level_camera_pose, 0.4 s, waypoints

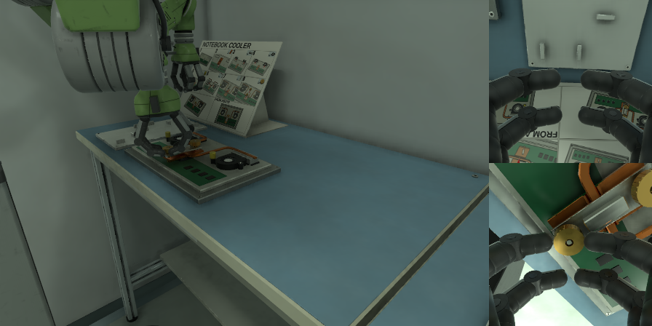R -171 246 645, 9 100 -1, 98 -9 15, 24, tips 19 -21 131, 18 19 131, -18 11 131, -18 -11 131. L -185 178 1027, 0 100 0, -66 0 75, 15, tips 18 15 130, 18 -16 131, -18 -15 130, -18 15 130. Base. Camera 283, 0 39 92, 100 1 0
R457562411509600499598491515024t500500500i500500500m500500500r500500500 L454544507500600500434500575015t500500500i500500500m500500500r500500500 B500500500

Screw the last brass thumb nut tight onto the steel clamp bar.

R457562411509600499599491514021t500504498i500495497m500491497r500509498 L454544507499600501434499575016t500499500i500499499m500499500 B501499500
